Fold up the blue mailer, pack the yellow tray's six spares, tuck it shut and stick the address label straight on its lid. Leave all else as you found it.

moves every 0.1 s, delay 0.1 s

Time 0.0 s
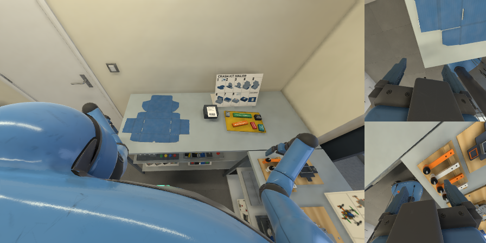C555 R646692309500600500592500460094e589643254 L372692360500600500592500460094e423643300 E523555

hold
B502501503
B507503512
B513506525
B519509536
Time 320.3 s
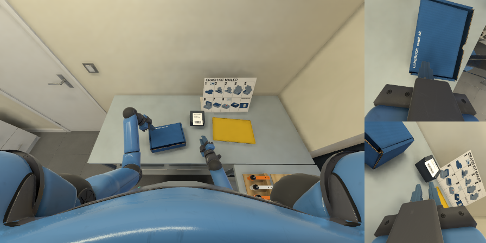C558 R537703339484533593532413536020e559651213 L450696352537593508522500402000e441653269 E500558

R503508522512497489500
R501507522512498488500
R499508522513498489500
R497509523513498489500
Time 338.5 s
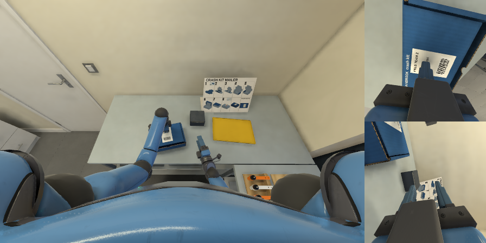C558 R528690330477507597498400507051e567648207 L471707350500600502521502402000e453652270 E500558

L501508495
L500507499
L500506500
L500505500
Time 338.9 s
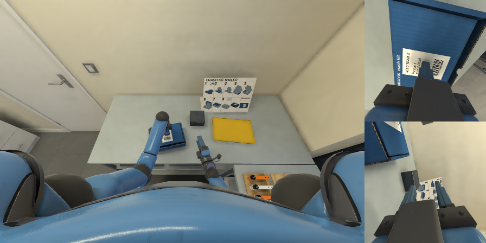C558 R528690330477507597498400507051e567648207 L472710347500600502521502402000e452652268 E500558

L500506500
R500500501 L500506500500500500500
hold
hold
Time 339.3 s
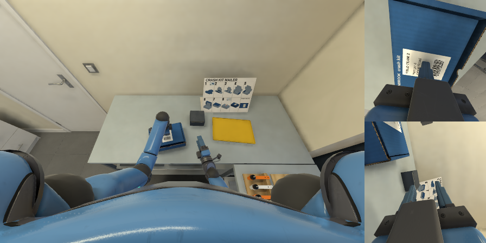C558 R528690330477507597498400507051e567648208 L472710348499600503521503402000e452653270 E500558

hold
hold
L500500499
L501494498
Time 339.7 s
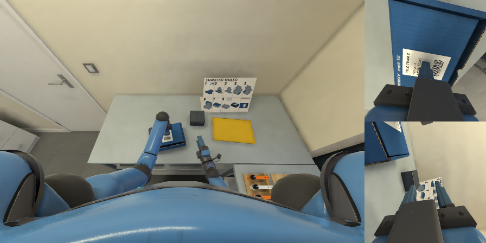C558 R528689330477507597498400507051e567648208 L472710347499600502521502402000e452653269 E500558

L502490491
L504491483
L505497479
L504502481
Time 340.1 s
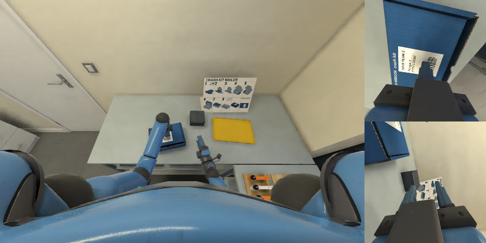C558 R528690330477507597498400507051e567648207 L473707341500600502521502402000e452654263 E500558

L503506488
L501508495
L500509499
L500507501
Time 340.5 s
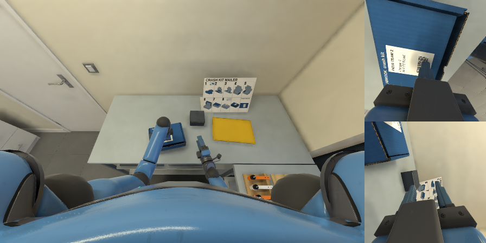C558 R528690330477507597498400507051e567648207 L474710338500600502521502402000e451655260 E500558

L500505500
L500506500
hold
hold
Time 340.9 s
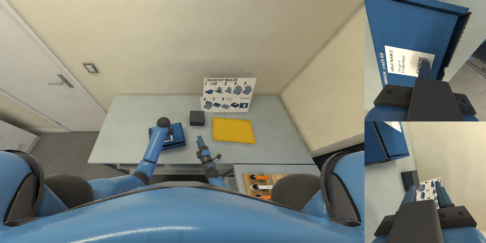C558 R528689330477507597498400507051e567648208 L474710339499600503521503402000e451655261 E500558

hold
L499501499
L498494499
L495481498501499499500
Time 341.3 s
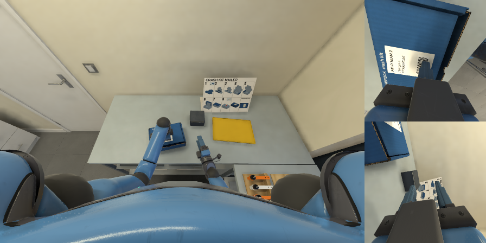C558 R528690330477507597498400507051e567648207 L474709337500600502521502402000e451655260 E500558

L489471497502499499540
L478477494503499498540
L468486493505498496540
L464490492506497496540
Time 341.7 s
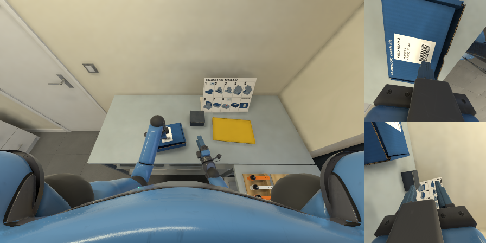C558 R528690330477507597498400507051e567648207 L464700336503600507523506403015e448656254 E500558

L463491492506497496535
L464492492506497496500
L464492491506497497500
L464492492506497497500
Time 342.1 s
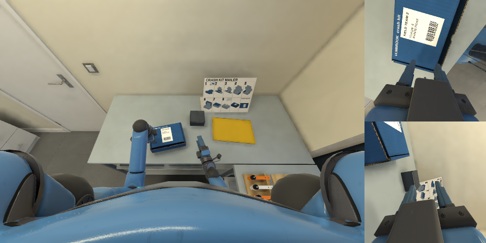C558 R528690330476507597498400507051e567648207 L448696332509598517528514405050e446656244 E500558

L464491492506497496500
L464490492505497496500
L464490491505497497500
L465492491506497497500
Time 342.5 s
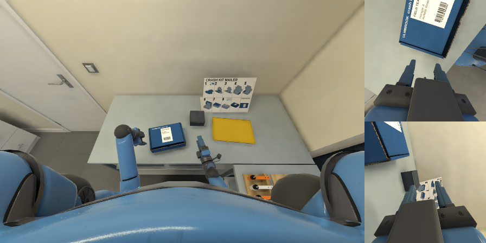C558 R528690330476507597498400507051e567648207 L432691328514596526533520408050e447656240 E500558

L465493492506497496500
L465493492506497496500
L467492492505497497500
L475494493504498498500
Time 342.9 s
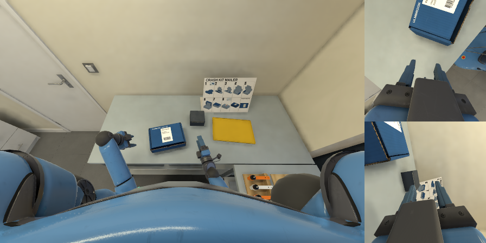C558 R528690330477507597498400507051e567648207 L417688325519592535539526412050e448656240 E500558

L484496496
L492498499
L498499500500500500500
hold
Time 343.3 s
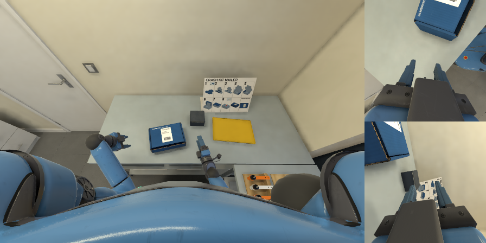C558 R528690330477507597498400507051e567648207 L413687324520591537540527412050e447656241 E500558

hold
hold
hold
hold
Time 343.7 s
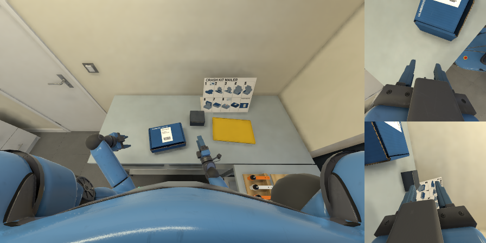C558 R528690330477507597498400507051e567648207 L413687324520591537540527412050e447656241 E500558

hold
hold
L500500500
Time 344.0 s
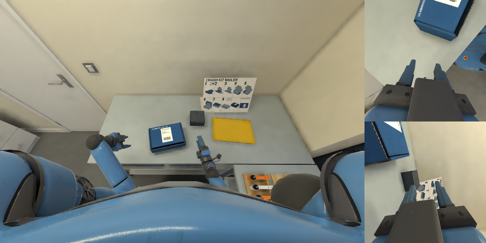C558 R528690330477507597498400507051e567648207 L413687324520591537540527412050e447656241 E500558

hold
hold
hold
hold
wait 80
done
